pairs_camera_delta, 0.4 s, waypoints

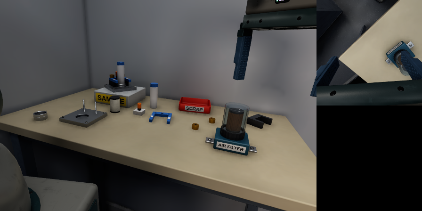R 180 -41 294, -4 95 32, -52 -29 80, 110. Camera 1109, 4 -95 -32

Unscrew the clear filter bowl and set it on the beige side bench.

position x=+4 y=-8 z=+46 rotation rx=-2.3 ry=+47.1 rz=+16.0 grip=-32
